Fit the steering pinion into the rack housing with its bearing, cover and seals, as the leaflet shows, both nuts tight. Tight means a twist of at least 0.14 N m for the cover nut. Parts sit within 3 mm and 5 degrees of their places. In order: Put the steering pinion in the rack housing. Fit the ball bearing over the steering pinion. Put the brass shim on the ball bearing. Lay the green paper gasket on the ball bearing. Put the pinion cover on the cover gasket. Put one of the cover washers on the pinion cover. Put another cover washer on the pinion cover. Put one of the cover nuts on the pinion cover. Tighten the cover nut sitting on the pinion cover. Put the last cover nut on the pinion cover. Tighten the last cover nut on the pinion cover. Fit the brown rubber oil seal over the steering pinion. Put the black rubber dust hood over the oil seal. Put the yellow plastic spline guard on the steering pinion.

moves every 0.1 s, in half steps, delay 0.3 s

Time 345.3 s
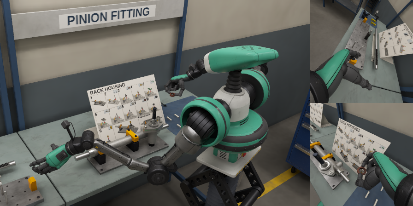C529 R544715657477588458413500549013t517527607i518565607m506544565r490542558l479542553e658675693 L409731538433548557549470582096t515512623i521394624m504394625r487393622l472396602e528743538

R445482407499486502500
R457498417
R471510432e431490488
R485512460e458490490
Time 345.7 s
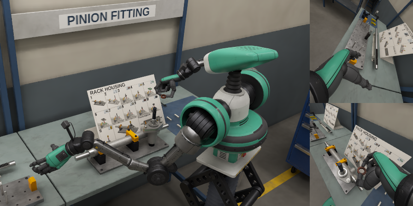C529 R531708638482588456408500539013t517527607i518565607m506544565r490542558l479542553e635668696 L409732538433548557548470582096t515512623i521394624m504394625r487393622l472396602e528743538

Re486494496
Rt499501499i500497499m500500501l500499501
Rm500500502r500500501
Rt500501499r500500502
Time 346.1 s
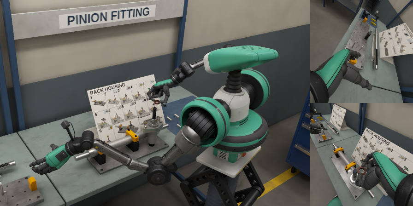C529 R524709624483588455406500535013t517527607i518565607m506544565r490542558l479542553e620665694 L409731538433548557549470582096t515512623i521394624m504394625r487393622l472396602e528742538

Rm500500502l500500501
R501500498
hold
hold
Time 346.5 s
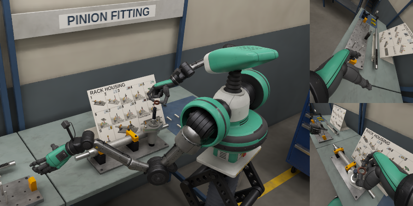C529 R524709624483588455407500536013t517526607i517565608m506544566r490542559l479541553e620665694 L409731538433548557549470582096t515512623i521394624m504394625r487393622l472396602e528743538

hold
R498502490
R494504480497500501500
R492506474
R491508476497500501500
